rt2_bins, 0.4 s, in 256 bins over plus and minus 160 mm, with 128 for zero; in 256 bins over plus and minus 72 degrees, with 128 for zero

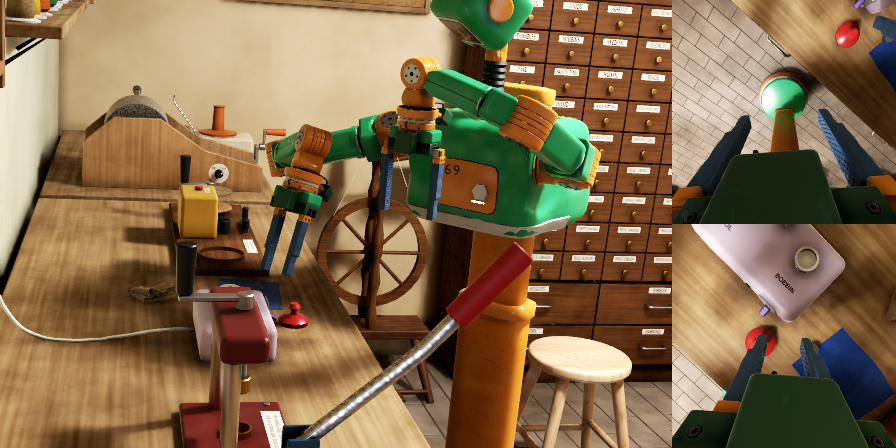R 377 -223 98, 34 -2 -94, -9 -100 -1, 39. L 278 -30 226, 0 0 -100, 0 -100 0, 80. Camera 1732 752 607, -82 -52 -25, -55 83 8

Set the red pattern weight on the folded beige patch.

0 119 156 103 128 128 135 114 128 128 128 128 128 128 0
